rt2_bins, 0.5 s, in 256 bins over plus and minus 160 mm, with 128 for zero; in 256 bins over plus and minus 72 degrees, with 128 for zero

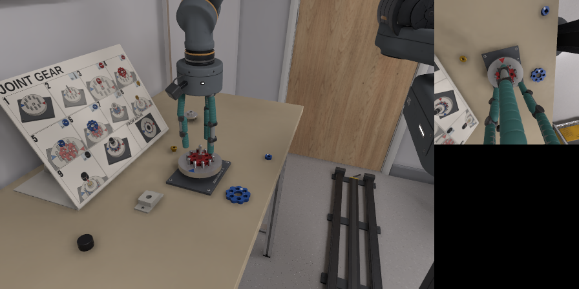R 569 -9 96, 0 -2 -100, -87 -50 1, 60. Base. Camera 299 591 464, 31 -81 -50, -93 -37 2

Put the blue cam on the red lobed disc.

0 61 63 127 129 128 144 166 128 128 128
